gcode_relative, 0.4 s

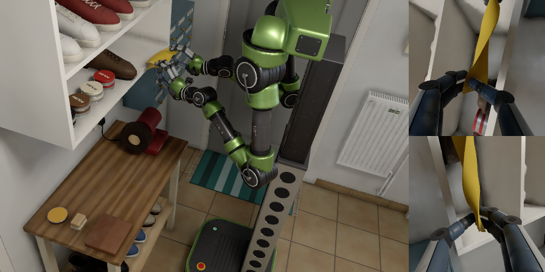R 489 -119 590, 92 10 39, -39 -4 92, 0, tips 0 -9 145, 12 9 147, -12 7 147. L 489 38 589, 87 -29 39, 37 -12 -92, 0, tips 0 -7 141, 12 -24 146, -12 -22 146. Camera -7 1241 1358, 17 -75 -65, -94 -31 11

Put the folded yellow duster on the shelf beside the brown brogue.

T1 G91 G1 X34.0 Y-11.1 Z23.1 A-0.5 B3.7 C-1.1 S0.0
T2 G91 G1 X33.8 Y-11.2 Z23.3 A1.4 B3.5 C-1.0 S0.0
